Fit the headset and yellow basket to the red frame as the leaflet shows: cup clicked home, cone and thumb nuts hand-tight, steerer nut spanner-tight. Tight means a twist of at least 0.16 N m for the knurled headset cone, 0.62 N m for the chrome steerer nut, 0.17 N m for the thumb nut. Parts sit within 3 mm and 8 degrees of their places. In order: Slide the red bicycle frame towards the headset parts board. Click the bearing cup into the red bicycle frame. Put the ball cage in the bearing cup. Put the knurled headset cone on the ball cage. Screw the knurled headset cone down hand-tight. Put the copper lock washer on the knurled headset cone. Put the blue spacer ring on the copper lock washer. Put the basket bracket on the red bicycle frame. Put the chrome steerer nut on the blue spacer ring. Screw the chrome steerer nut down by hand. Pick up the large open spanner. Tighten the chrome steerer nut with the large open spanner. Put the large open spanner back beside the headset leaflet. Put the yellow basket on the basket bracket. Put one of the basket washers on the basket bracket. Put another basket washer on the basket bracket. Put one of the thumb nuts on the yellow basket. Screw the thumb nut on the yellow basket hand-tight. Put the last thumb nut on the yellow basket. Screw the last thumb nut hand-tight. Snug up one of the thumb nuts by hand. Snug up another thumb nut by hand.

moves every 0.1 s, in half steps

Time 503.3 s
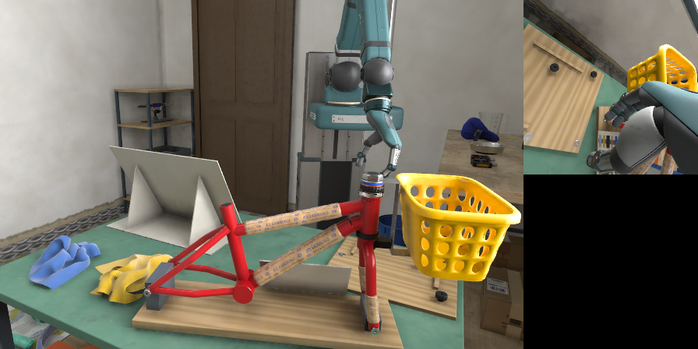C515 R564553481459591508552530420050t515514624i521579625m504579625e570426552

R482508520489534488500
R484506522491532488500
R484506522491532488500
R484508520491534486500
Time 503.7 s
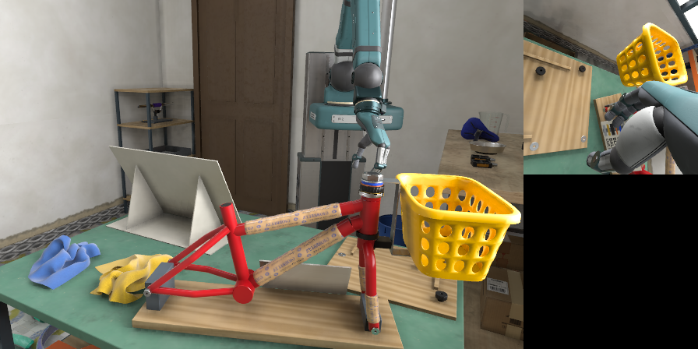C515 R562555485470595510533520408050t515514624i521579625m504579625e568425554

R482508520491534486500
R482508520489532486500
R482508522489532486500
R484514522489532486500
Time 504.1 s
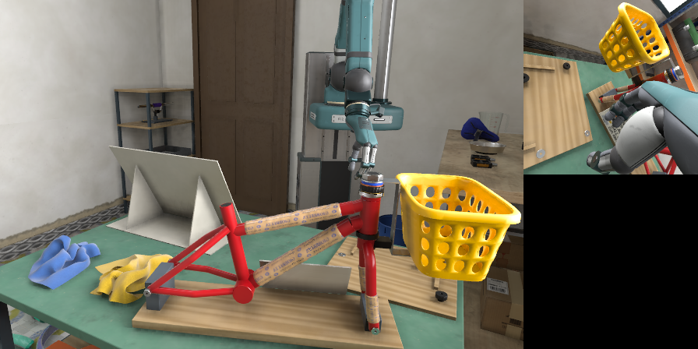C515 R559557489483598508512510401050t515514624i521579625m504579625e566424555

R484522522491532486500
R482540522491532486500
R482562522489530486500
R485586517489526488500
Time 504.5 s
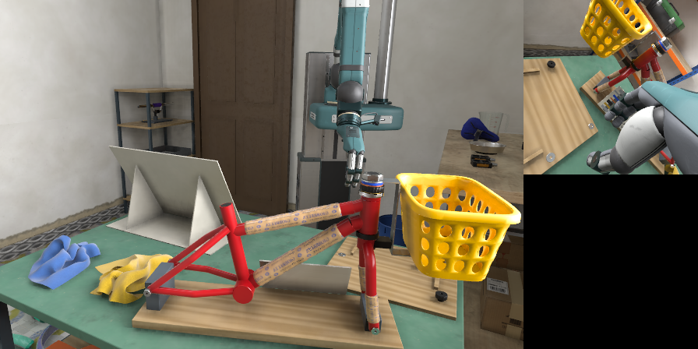C515 R556565494495600503489503401050t515514624i521579625m504579625e563428549

R490602512492518491500
R493610508497510495500
R496612503
R498610502
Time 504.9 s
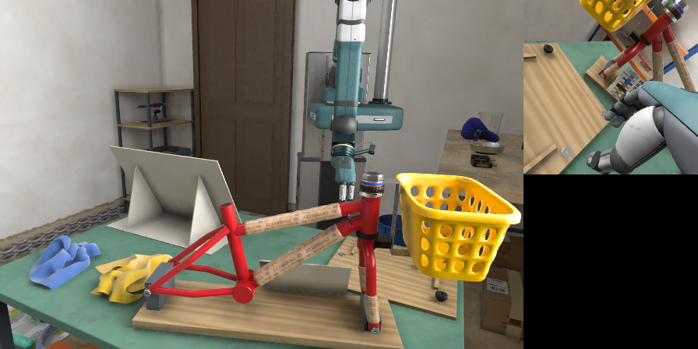C515 R555587495500600500480500402050t515514624i521579625m504579625e558446532

R500608502
R500592500
R500570500
R498544500
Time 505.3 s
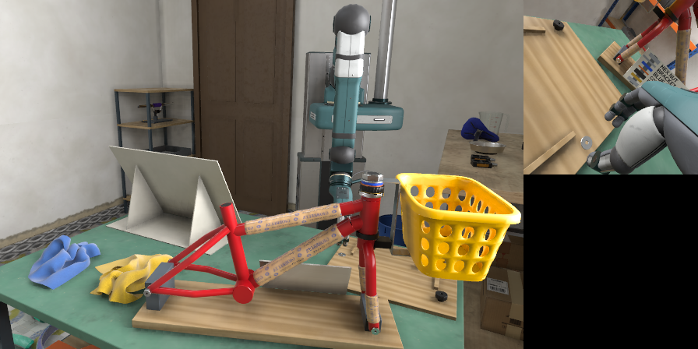C515 R555606495500600500481500402050t515514624i521579625m504579625e556466521

hold
R500504500
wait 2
Rt500499500i500501500m500499500
Rt500494501i499508501m500490497
